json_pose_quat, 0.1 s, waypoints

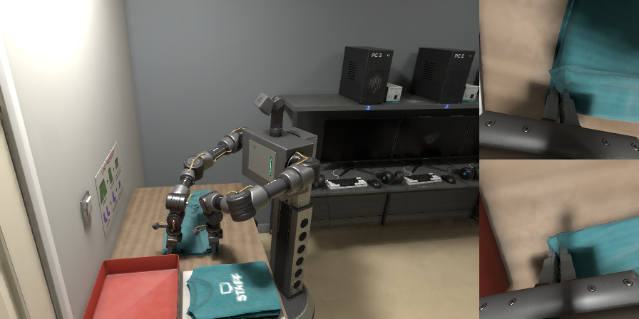R 632 -37 17, 17 -13 -98, -42 -91 5, 7. L 443 56 16, -2 -5 -100, -41 -91 5, 5. Base. Camera 1042 1159 1025, -51 -76 -39, -83 55 2
{"right": {"position": [0.632, -0.037, 0.017], "rotation": [0.046, 0.971, -0.211, 0.099], "gripper": 0.007}, "left": {"position": [0.443, 0.056, 0.016], "rotation": [0.026, 0.977, -0.211, -0.005], "gripper": 0.005}, "base": [0.000, 0.000, 0.000]}

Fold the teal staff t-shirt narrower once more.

{"right": {"position": [0.632, -0.039, 0.017], "rotation": [0.049, 0.971, -0.212, 0.099]}, "left": {"position": [0.443, 0.056, 0.015], "rotation": [0.026, 0.977, -0.213, -0.006], "gripper": 0.007}}
